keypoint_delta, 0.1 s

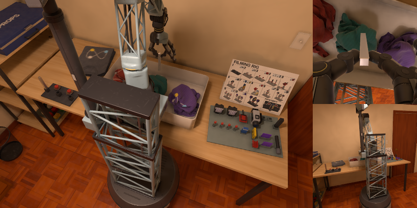R 24 868 1081, 4 100 -1, 99 -4 -17, 10, tips 0 -19 175, 30 94 176, 0 14 177, -30 102 174. Base. Camera 1181, 0 79 61, 100 0 0

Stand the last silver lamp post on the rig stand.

R400499522508500496489501509t500512495i500500500m500480491r500506495 B500500500
